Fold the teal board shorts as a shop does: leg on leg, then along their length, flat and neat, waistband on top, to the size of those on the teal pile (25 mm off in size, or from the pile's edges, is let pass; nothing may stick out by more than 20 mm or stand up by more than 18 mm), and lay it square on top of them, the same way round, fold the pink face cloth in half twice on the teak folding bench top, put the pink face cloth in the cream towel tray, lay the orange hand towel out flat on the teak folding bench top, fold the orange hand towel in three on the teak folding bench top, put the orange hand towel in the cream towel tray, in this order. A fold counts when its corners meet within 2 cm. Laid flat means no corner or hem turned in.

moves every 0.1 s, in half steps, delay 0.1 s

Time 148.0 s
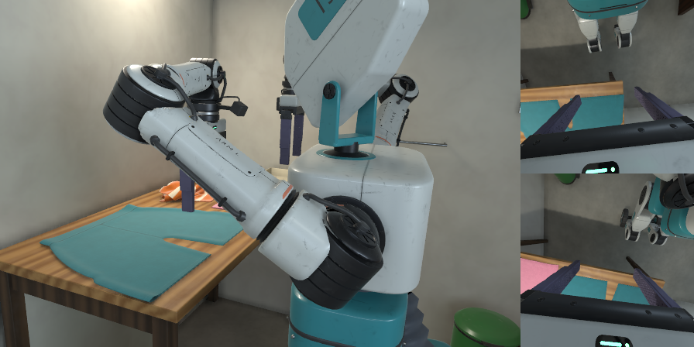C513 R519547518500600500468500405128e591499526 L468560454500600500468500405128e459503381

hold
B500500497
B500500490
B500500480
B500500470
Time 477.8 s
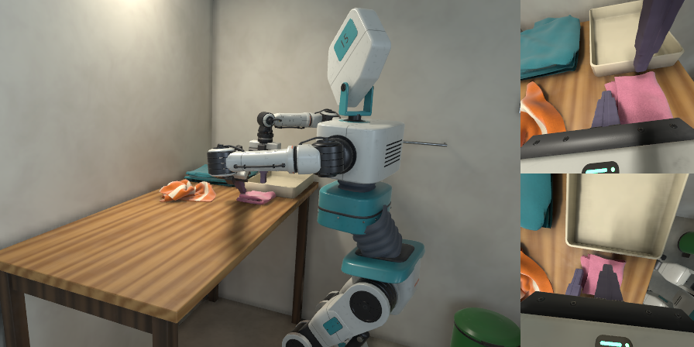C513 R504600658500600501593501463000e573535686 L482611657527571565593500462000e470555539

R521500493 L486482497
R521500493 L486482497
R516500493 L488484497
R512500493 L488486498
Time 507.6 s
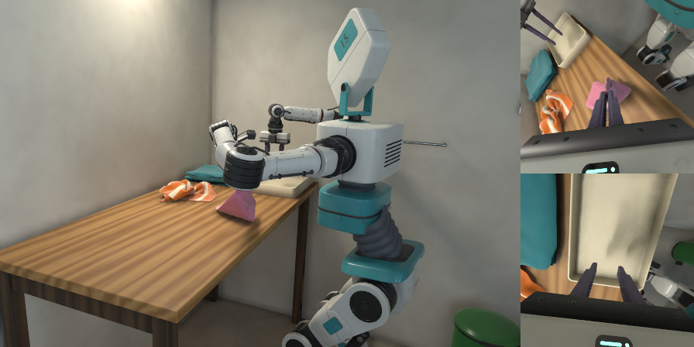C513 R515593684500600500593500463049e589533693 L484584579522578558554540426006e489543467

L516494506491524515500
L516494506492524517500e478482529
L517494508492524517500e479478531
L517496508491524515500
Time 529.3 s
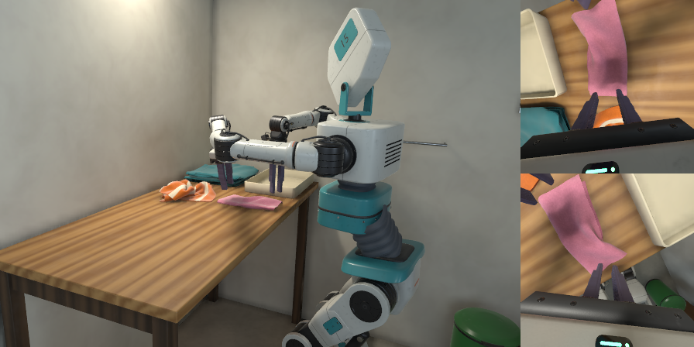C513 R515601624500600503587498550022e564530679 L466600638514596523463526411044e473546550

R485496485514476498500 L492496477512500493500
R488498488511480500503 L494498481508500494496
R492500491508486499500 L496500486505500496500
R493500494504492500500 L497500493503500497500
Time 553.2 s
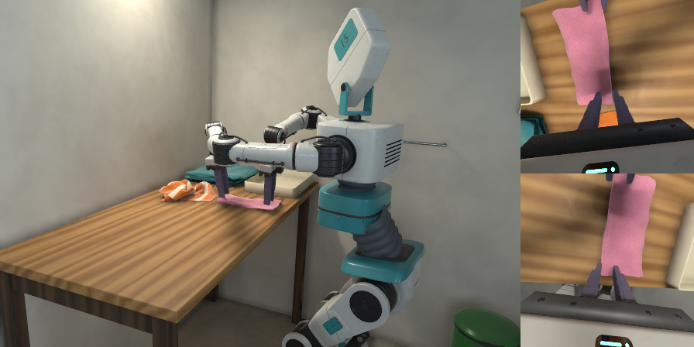C513 R508608611497598517538485591027e549530663 L464608629514598511464515408028e472548549

hold
hold
hold
R500504500 L500504500
R499508498 L499508498
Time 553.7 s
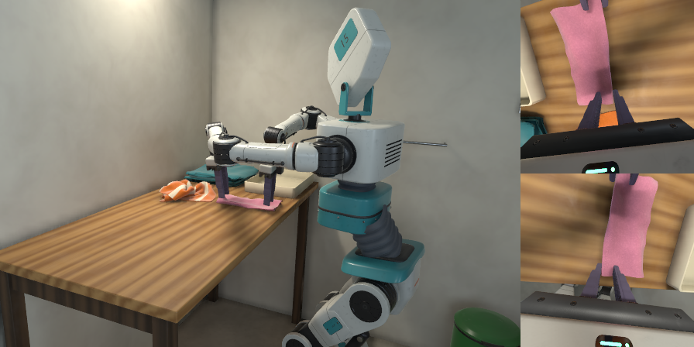C513 R508608611497598517537485592027e549530662 L464608629513599511464515408028e473548550

R498514496 L498514496502502499500
R498518496501500497500 L500520496
R498520496 L500522496
R499520498 L498520496
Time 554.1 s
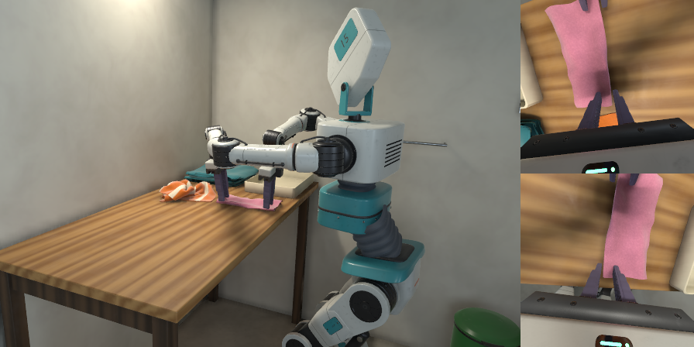C513 R508611610498598518537485592027e548532661 L464611629514598511463516409028e472550548

R499516498 L499516498
R499510498 L499510498
R499504498
L500502500
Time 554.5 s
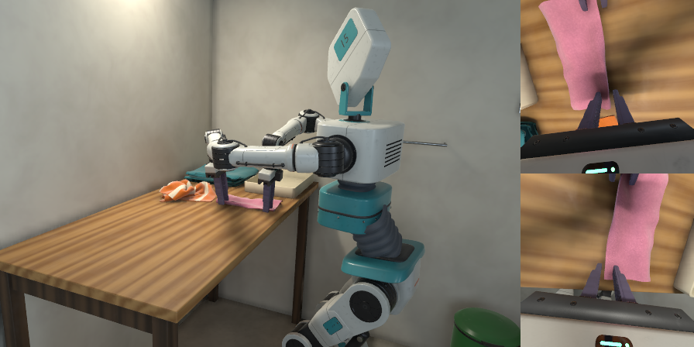C513 R508615610498598518537484592027e547534661 L464615628514598511463516409028e472551548

hold
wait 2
R500502500
L500502500
R500502500
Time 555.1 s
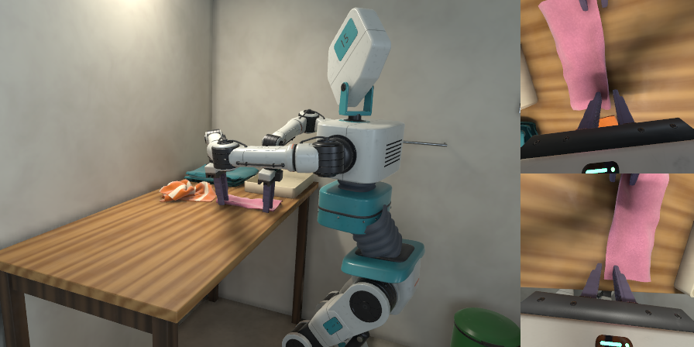C513 R507615610498598518537484592027e547534661 L464615628514598511463516409028e472551548

R500502500500500500495 L500502500500500500493
R500504500
hold
hold
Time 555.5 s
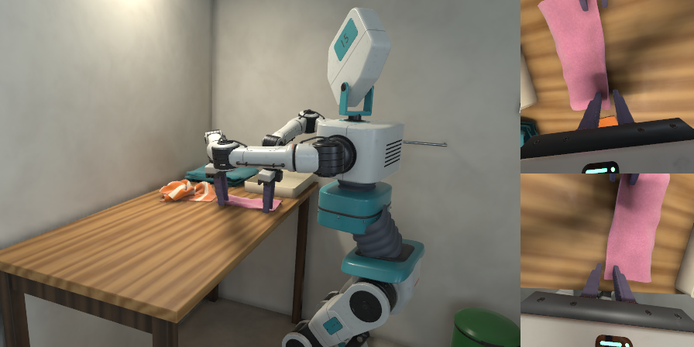C513 R507615610498598518537484592026e547534661 L464615628514598511463516409028e472552548

R500502500
hold
R501502502500500500495 L500502500500500500496
R502504504 L501502502
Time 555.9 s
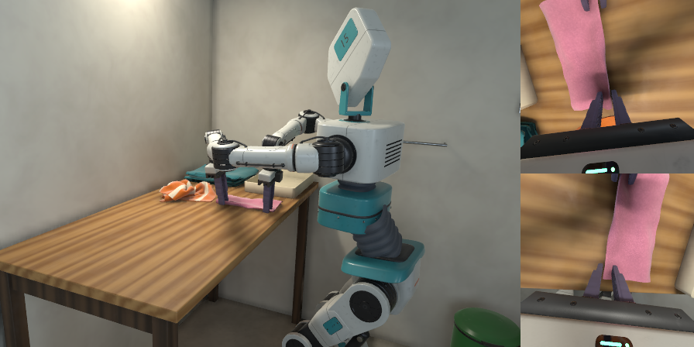C513 R508616610498598518537484592017e547534661 L464615628514598512463516409017e472552548

R502504504500500500494 L502502504500500500494
R502502505 L502502505
R502502505500500500494 L502504505499500498494
R502504505500500500494 L502502505499500498494
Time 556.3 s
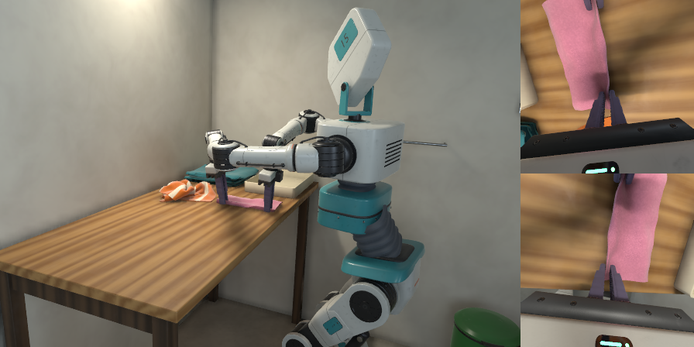C513 R508616611498598518537484591005e548534661 L464615629514598512463516409006e472552548

R501504506 L502504505500500500500
R501504508 L503504507
R504502509 L503504507
R503502507500500500490
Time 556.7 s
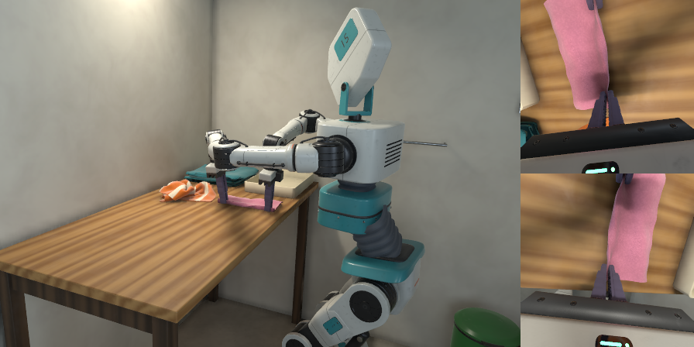C513 R508616612498598518537484592005e548534662 L464615630514598512463516409006e473552549

hold
hold
R500500504 L501498502
R501494506 L501494502
R502484505 L502486504500500500490
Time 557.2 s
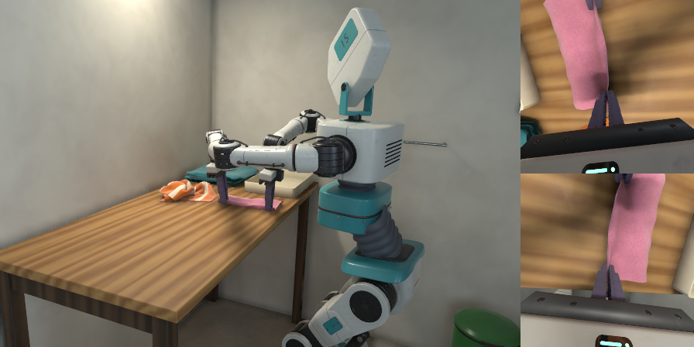C513 R508615612498598518537484592004e549534663 L464615631514598512463516409006e473551550

R504476505 L502478505
R504466509 L502468505
R503460512501500497500 L501460508
R506458513 L503458512
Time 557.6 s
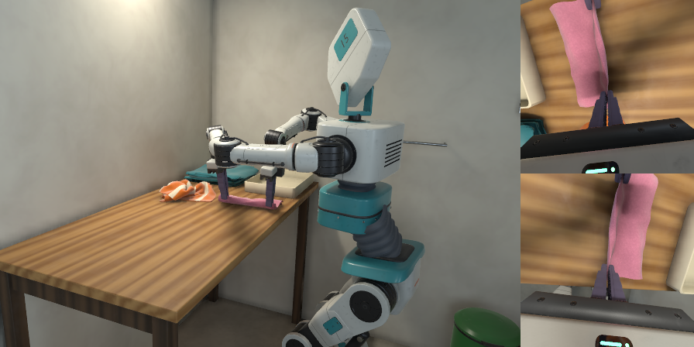C513 R509610614498598518537484592004e550531664 L465610632514598512463516409005e473549551

R506458515502500499500 L506458515502500499500
R509458516504500498500 L507456516
R507458516 L505458517502500499500
R507458516504500498500 L506458519504500498500
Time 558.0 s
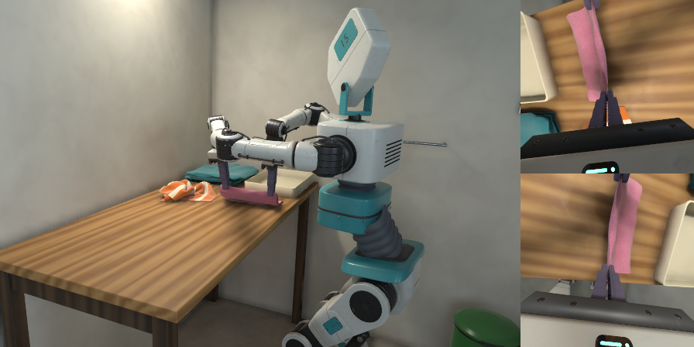C513 R511601617499598519537483591004e553526666 L466601635514598512463517409005e475544554

R508458518504500498500 L506458519
R508458518505500498500 L508456518504500498500
R509456520505500498500 L507456521505500498500
R509454520505500498500 L507454521507500497500
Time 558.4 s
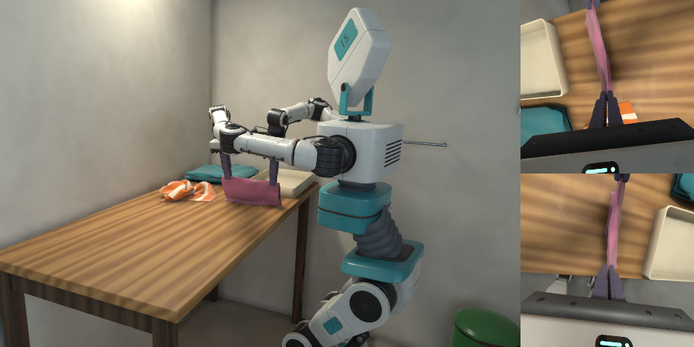C513 R512592620499598521537481591004e556521667 L467592638515598514463519409005e477540558

R510454522507500497500 L508454523507500497500
R512458523507500495500e518462496 L509456525508500499500
R511464526507500497500e522454495 L509464526506500499500
R513474529509500496500e519466498 L511474530507500497500
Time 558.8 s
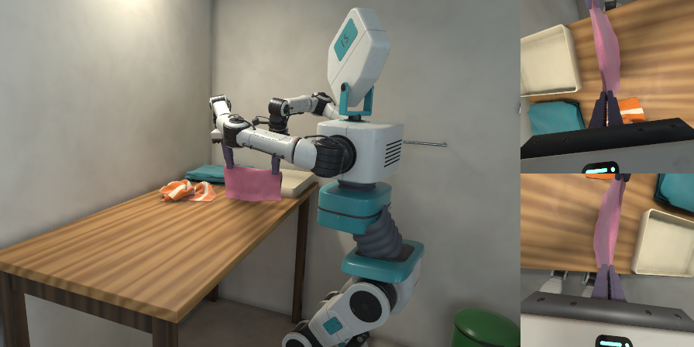C513 R514581626502597526536475590004e559515668 L469581644518596519464525410005e479535561

R514484533511500495500e515472495 L513486534511498495500
R515492539515500494500e518466492 L512492538515498495500
R518494540516500493500e519462488 L514494542517500495500
R516496537515500494500e517468488 L515496539515500495500
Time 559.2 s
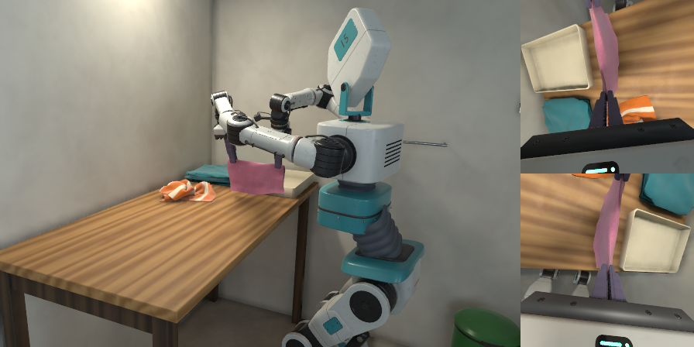C513 R517577632504595532535469588004e564507667 L472577650520595525465531412005e482534564

R514498531511500495500e513480494 L513498534511500495500
R510498522507500497500 L509498525507500497500
R505498515505500498500 L505498515506500499500
L501500506
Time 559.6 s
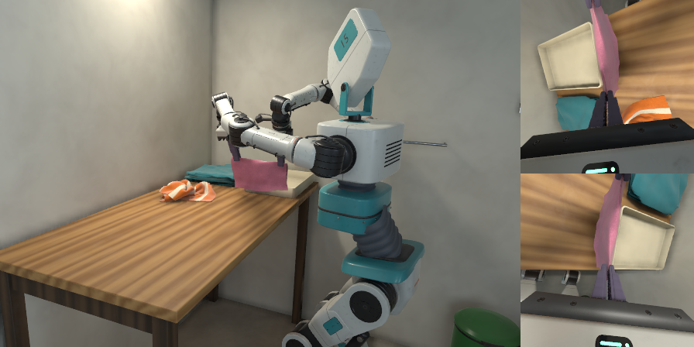C513 R520576640508591541534459585004e567502665 L475576658524591534466541415005e483535567

R501500502 L498500501502500499500
hold
hold
hold
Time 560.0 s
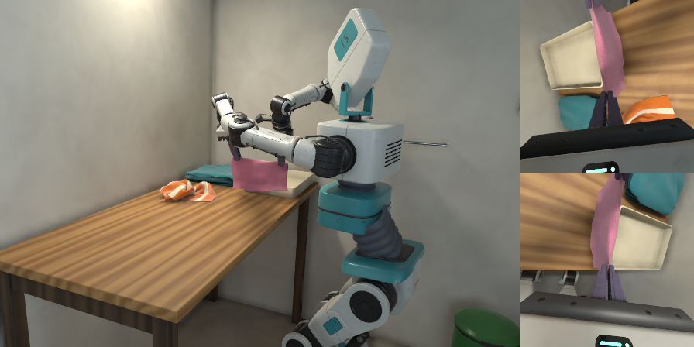C513 R521576641508590542533457584004e567502666 L475576659524590536466542416005e483535567

hold
hold
hold
hold
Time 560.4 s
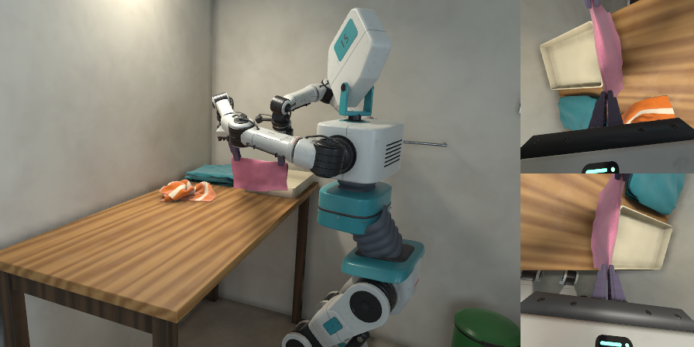C513 R521576641508590542533458584004e567502666 L475576659524590536466542416005e483535567

hold
hold
hold
hold
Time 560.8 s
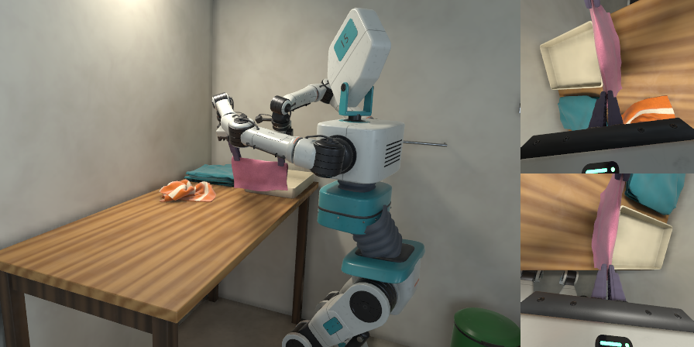C513 R521576641508590542533458584004e567502666 L475576659524590536466542416005e483535567

hold
hold
hold
hold
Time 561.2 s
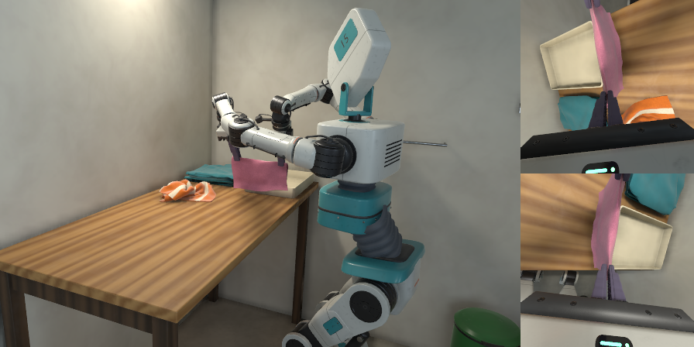C513 R521576641508590542533458584004e567502666 L475576659524590536466542416005e483535567

hold
hold
hold
hold
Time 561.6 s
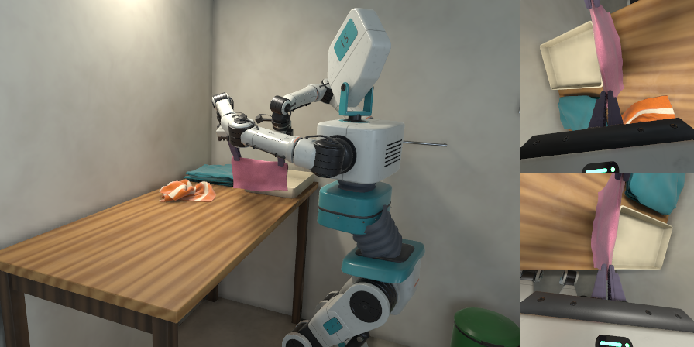C513 R521576641508590542533458584004e567502666 L475576659524590536466542416005e483535567

hold
hold
hold
hold
